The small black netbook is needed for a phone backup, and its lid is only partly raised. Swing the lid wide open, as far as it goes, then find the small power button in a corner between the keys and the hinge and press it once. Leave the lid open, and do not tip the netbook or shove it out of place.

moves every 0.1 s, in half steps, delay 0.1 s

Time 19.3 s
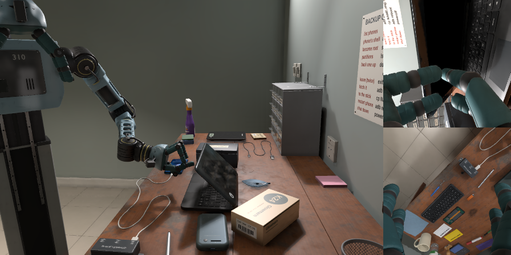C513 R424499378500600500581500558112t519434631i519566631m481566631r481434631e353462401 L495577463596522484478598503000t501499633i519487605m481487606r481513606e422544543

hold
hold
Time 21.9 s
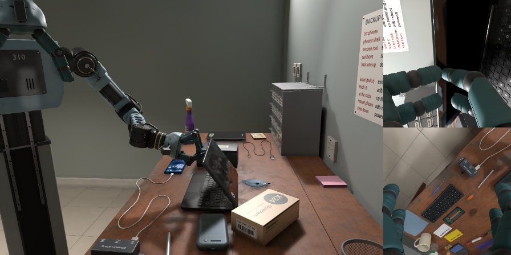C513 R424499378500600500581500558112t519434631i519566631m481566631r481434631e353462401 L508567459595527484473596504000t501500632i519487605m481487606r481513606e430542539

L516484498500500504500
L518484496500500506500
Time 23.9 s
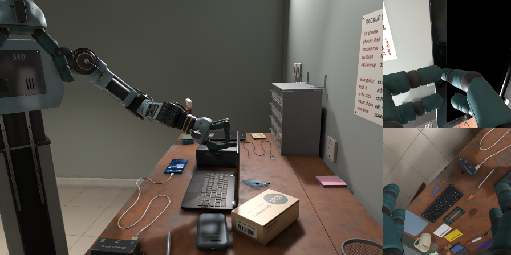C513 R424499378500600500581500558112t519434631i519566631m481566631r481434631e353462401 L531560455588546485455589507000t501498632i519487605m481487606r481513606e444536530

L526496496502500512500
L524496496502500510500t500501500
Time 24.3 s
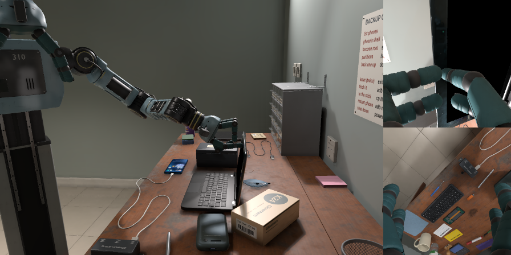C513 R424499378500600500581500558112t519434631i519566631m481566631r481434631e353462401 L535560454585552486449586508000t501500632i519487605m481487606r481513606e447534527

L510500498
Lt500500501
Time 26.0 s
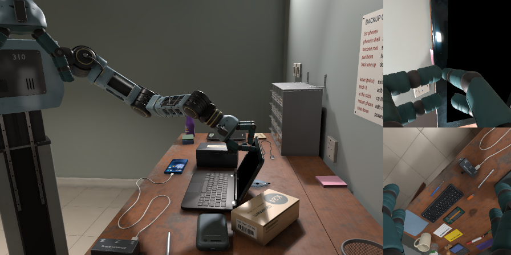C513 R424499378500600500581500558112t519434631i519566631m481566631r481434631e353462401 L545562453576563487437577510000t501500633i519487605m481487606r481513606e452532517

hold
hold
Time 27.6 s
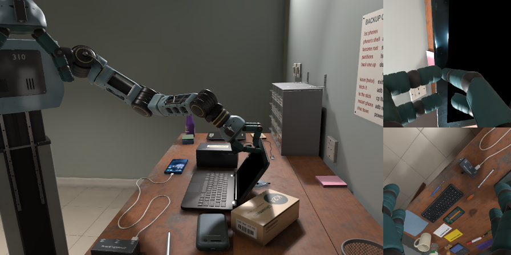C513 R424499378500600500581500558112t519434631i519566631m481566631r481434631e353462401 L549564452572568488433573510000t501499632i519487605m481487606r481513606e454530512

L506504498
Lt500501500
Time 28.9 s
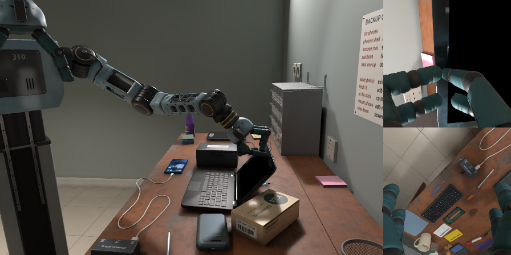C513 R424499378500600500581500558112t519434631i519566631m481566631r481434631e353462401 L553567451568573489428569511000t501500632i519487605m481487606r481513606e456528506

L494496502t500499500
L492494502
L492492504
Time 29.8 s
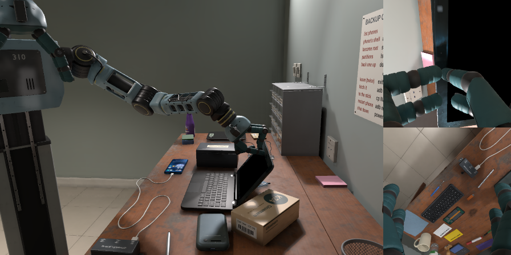C513 R424499378500600500581500558112t519434631i519566631m481566631r481434631e353462401 L551565452568573489428569511000t501499632i519487605m481487606r481513606e455528509

L478496520502500508500
L474500526502500510500
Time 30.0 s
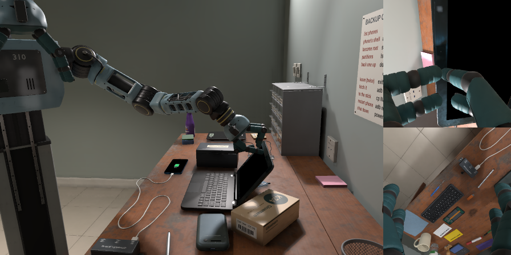C513 R424499378500600500581500558112t519434631i519566631m481566631r481434631e353462401 L550564453567574489427568512000t501499632i519487605m481487606r481513606e455528511

L474502528502500512500
L474504532502500512500
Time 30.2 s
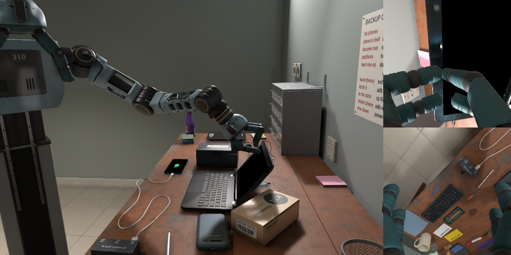C513 R424499378500600500581500558112t519434631i519566631m481566631r481434631e353462401 L547565455565576489425565512000t501500632i519487605m481487606r481513606e455529514

L474506534502500514500
L472508540502500516500e502492532
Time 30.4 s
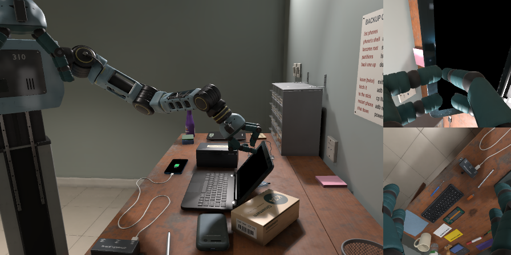C513 R424499378500600500581500558112t519434631i519566631m481566631r481434631e353462401 L545565458562578490423563512000t501500632i519487605m481487606r481513606e454529516

L470514548504500520500
L466522556504500522500
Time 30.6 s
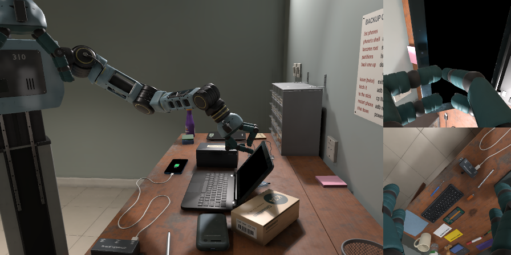C513 R424499378500600500581500558112t519434631i519566631m481566631r481434631e353462401 L543566461558581490420559513000t501500632i519487605m481487606r481513606e454528520

L466528560504500524500
L464532562504500526500
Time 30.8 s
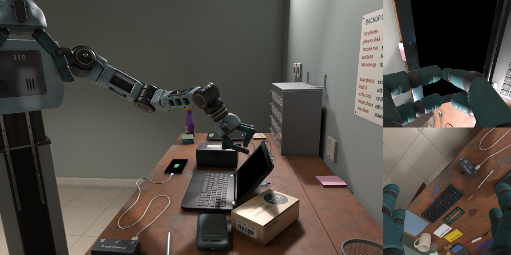C513 R424499378500600500581500558112t519434631i519566631m481566631r481434631e353462401 L540569466553585491417553514000t501500632i519487605m481487606r481513606e454527524

L464536560504500526500
L468538554504500524500
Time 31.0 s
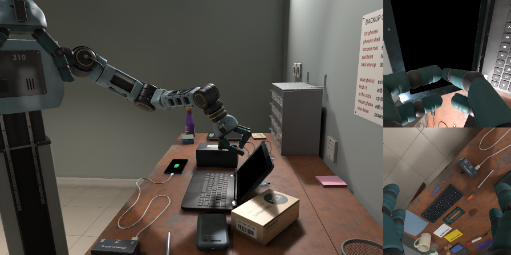C513 R424499378500600500581500558112t519434631i519566631m481566631r481434631e353462401 L537572471546588492413547514000t501500632i519487605m481487606r481513606e453527527

L474538544504500520500
L480536534504500514500
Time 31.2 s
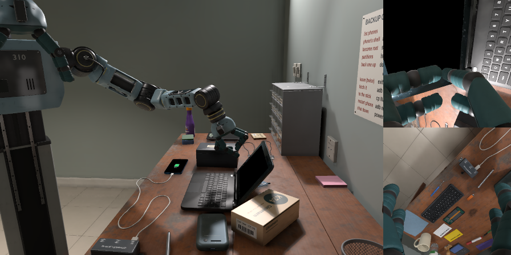C513 R424499378500600500581500558112t519434631i519566631m481566631r481434631e353462401 L535575476540591493410541515000t501500632i519487605m481487606r481513606e452527529

L484536526504500512500
L488534522502500508500
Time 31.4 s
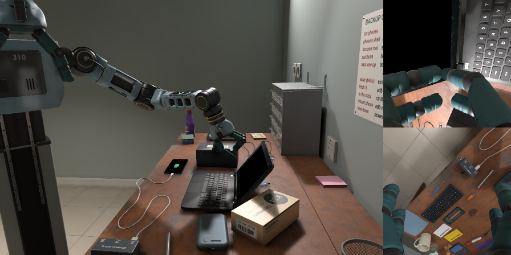C513 R424499378500600500581500558112t519434631i519566631m481566631r481434631e353462401 L533579478536593494408537515000t501500632i519487605m481487606r481513606e452527529

L490532518502500508500
L492532518502500506500
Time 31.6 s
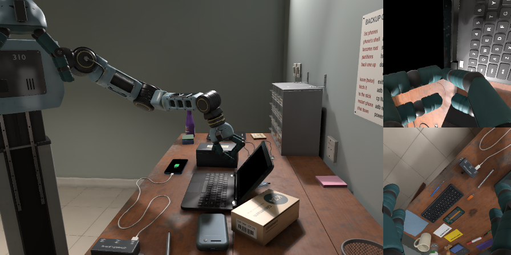C513 R424499378500600500581500558112t519434631i519566631m481566631r481434631e353462401 L532582480534594494407534515000t501500632i519487605m481487606r481513606e451528529

L494530514502500506500
L494530512
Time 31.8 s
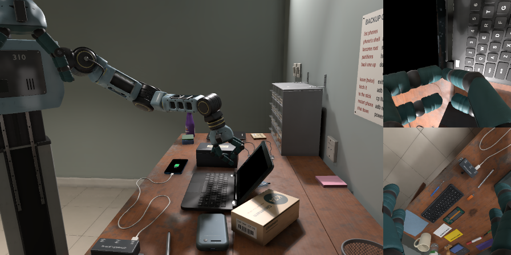C513 R424499378500600500581500558112t519434631i519566631m481566631r481434631e353462401 L532585482532595495407532516000t501500632i519487605m481487606r481513606e451528529

L494528506500500502500
L494520504
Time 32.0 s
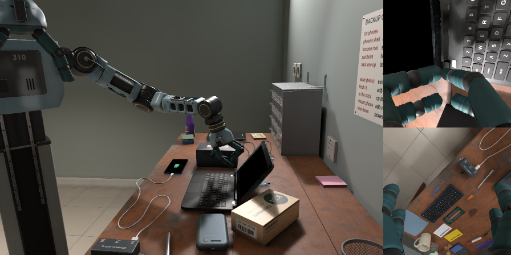C513 R424499378500600500581500558112t519434631i519566631m481566631r481434631e353462401 L532588482530595495406531516000t501500632i519487605m481487606r481513606e451529528

hold
L496500502
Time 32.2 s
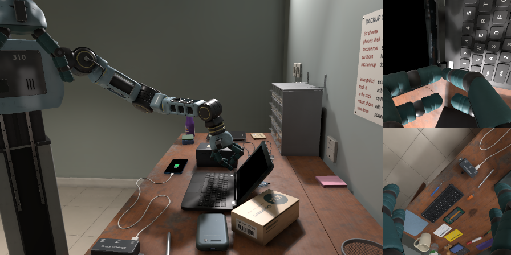C513 R424499378500600500581500558112t519434631i519566631m481566631r481434631e353462401 L531590483530595495406530516000t501500632i519487605m481487606r481513606e451529528

hold
hold
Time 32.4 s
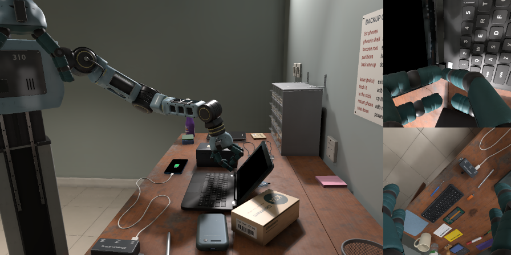C513 R424499378500600500581500558112t519434631i519566631m481566631r481434631e353462401 L531590483530595495406531516000t501500632i519487605m481487606r481513606e451529528

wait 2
L498504502
L500510502
L500514502
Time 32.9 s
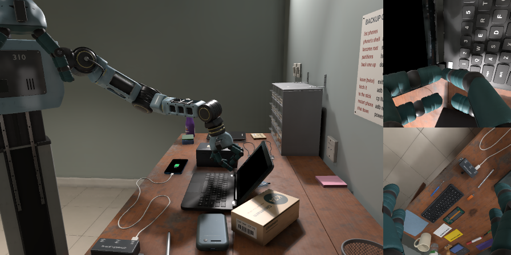C513 R424499378500600500581500558112t519434631i519566631m481566631r481434631e353462401 L531590483530595495406531516000t501500632i519487605m481487606r481513606e451530528

L500514502
L498512500
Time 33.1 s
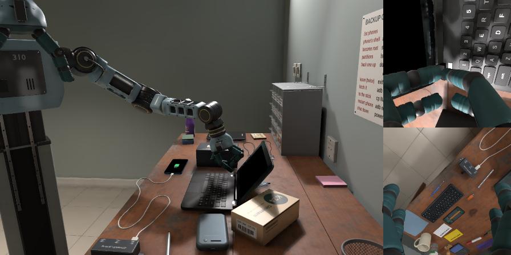C513 R424499378500600500581500558112t519434631i519566631m481566631r481434631e353462401 L532592483530595495406530516000t501500632i519487605m481487606r481513606e451530527

L498510500
L496508500
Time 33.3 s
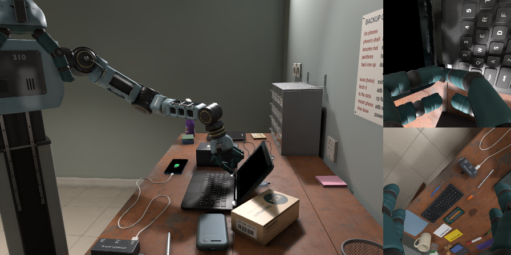C513 R424499378500600500581500558112t519434631i519566631m481566631r481434631e353462401 L532593483530595495406530516000t501500632i519487605m481487606r481513606e450530527

L496506502
L496506502
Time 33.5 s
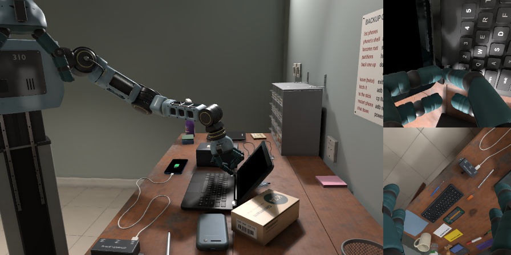C513 R424499378500600500581500558112t519434631i519566631m481566631r481434631e353462401 L532594483530595495406531516000t501500632i519487605m481487606r481513606e450531527

hold
L498504502
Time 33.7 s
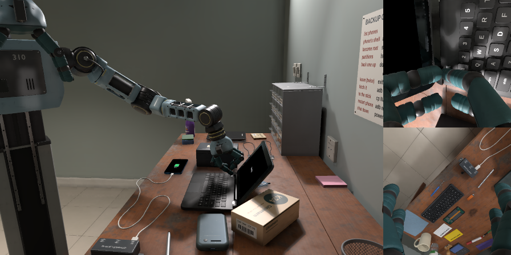C513 R424499378500600500581500558112t519434631i519566631m481566631r481434631e353462401 L532594483530595495406531516000t501498632i519487605m481487606r481513606e450531527

hold
hold
L496494500
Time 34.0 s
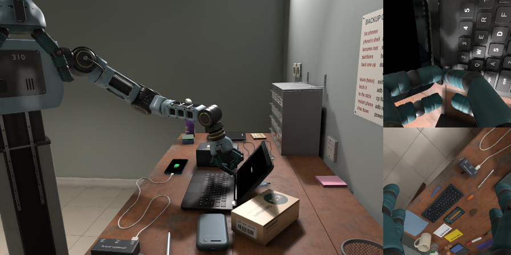C513 R424499378500600500581500558112t519434631i519566631m481566631r481434631e353462401 L532594483530595495406531516000t501498631i519487605m481487606r481513606e450531527

L496484502t500503501
L494470502t500503502
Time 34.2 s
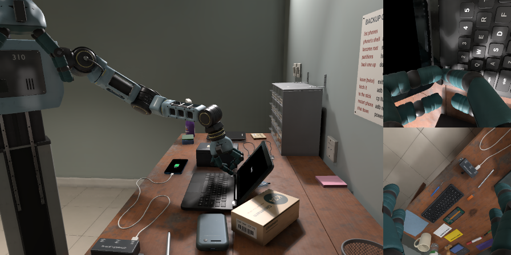C513 R424499378500600500581500558112t519434631i519566631m481566631r481434631e353463401 L532594483530595495406531516000t501499632i519487605m481487606r481513606e450531527

L492456504t500502501
L486442508t500499500
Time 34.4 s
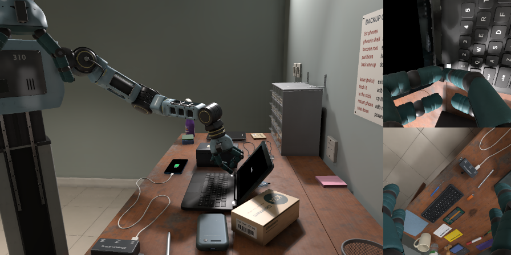C513 R424499378500600500581500558112t519434631i519566631m481566631r481434631e353462401 L531590483530595495406531516000t501501633i519487605m481487606r481513606e450530529

L480434512500500498500
L476428516
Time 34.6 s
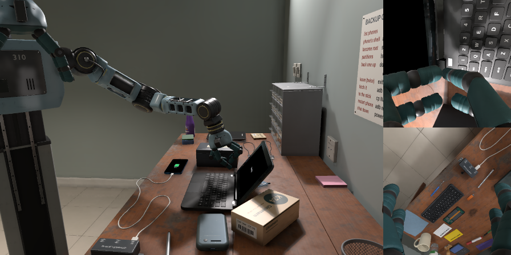C513 R424499378500600500581500558112t519434631i519566631m481566631r481434631e353462401 L530585484531595495406531516000t501500633i519487605m481487606r481513606e450528532

L472428516500500498500
L472430518500500496500
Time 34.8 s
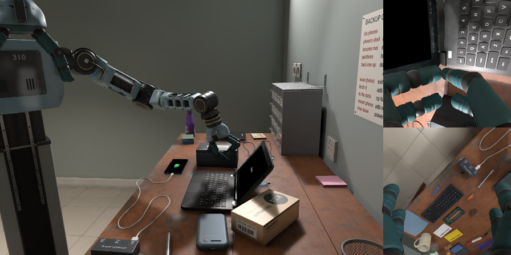C513 R424499378500600500581500558112t519434631i519566631m481566631r481434631e353462401 L528579486532595495407532516000t501500633i519487605m481487606r481513606e449526536

L470434520
L470436522498500496500
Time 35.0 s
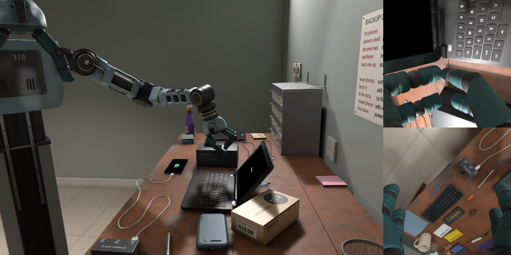C513 R424499378500600500581500558112t519434631i519566631m481566631r481434631e353462401 L526573487533594494407534516000t501499633i519487605m481487606r481513606e448525540

L470438524
L470438526500500496500
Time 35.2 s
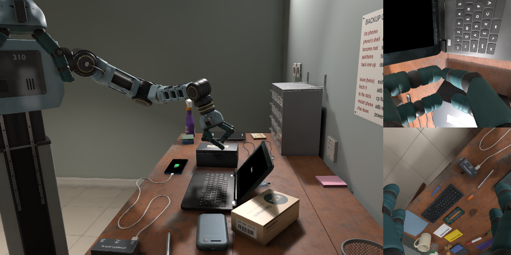C513 R424499378500600500581500558112t519434631i519566631m481566631r481434631e353462401 L523568489534594494408535515000t501499633i519487605m481487606r481513606e446524543

L470440528500498496500
L468440530500498496500
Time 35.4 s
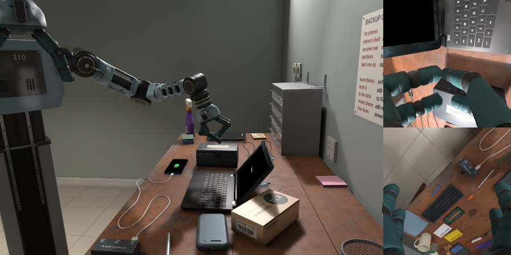C513 R424499378500600500581500558112t519434631i519566631m481566631r481434631e353462401 L521563491536593494408536515000t501499633i519487605m481487606r481513606e445524546

L468440530500500496500
L468438532500500494500
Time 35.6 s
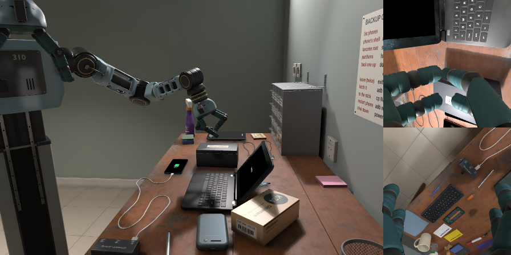C513 R424499378500600500581500558112t519434631i519566631m481566631r481434631e353462401 L518558494537593493409538515000t501499633i519487605m481487606r481513606e442525548

L468440532500500494500
L466444534500498494500e476502520
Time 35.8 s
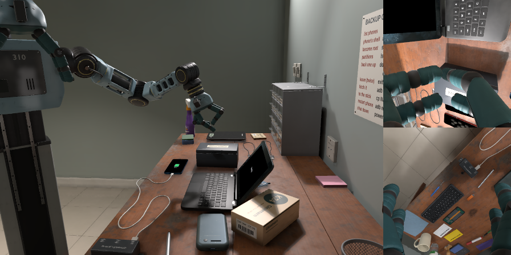C513 R424499378500600500581500558112t519434631i519566631m481566631r481434631e353462401 L516552496539592493409540515000t501499633i519487605m481487606r481513606e440526549

L466450532500500494500
L474464524
